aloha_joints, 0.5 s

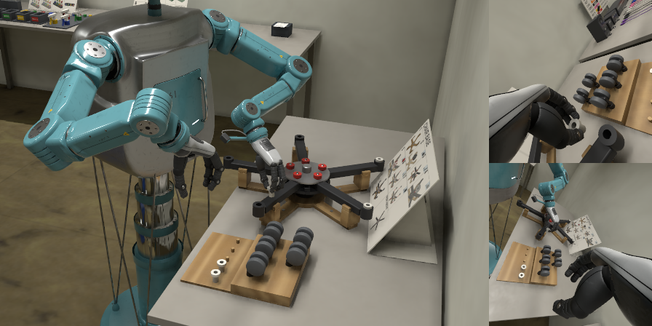R joints 61 57 -31 85 100 -96 -51, 473 -344 370, 0 0 -100, 26 97 0, 46, tips 15 16 125, 23 77 125, 6 77 126. L joints 62 36 -99 126 7 -79 87, 393 77 154, 14 -3 -99, -96 23 -14, 17, tips 15 -30 125, 24 -61 125, 6 -63 126. Torso joints 388. Base. Camera 1126 -1109 941, -51 73 -46, 81 58 2
[1.079, 0.636, -1.728, 2.192, 0.116, -1.373, 1.522, 0.17, 0.015, -0.030, 0.125, 0.024, -0.061, 0.125, 0.006, -0.063, 0.126, 1.067, 0.987, -0.542, 1.486, 1.737, -1.679, -0.897, 0.48, 0.015, 0.016, 0.125, 0.023, 0.077, 0.125, 0.006, 0.077, 0.126, 0.388, 0.000, 0.000, 0.000]

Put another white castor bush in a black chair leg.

[1.074, 0.867, -1.752, 2.217, 0.003, -1.168, 1.512, 0.02, 0.016, -0.040, 0.122, 0.023, -0.055, 0.124, 0.006, -0.059, 0.124, 1.068, 0.987, -0.543, 1.484, 1.737, -1.680, -0.899, 0.48, 0.015, 0.016, 0.125, 0.023, 0.077, 0.125, 0.006, 0.077, 0.126, 0.387, 0.000, 0.000, 0.000]
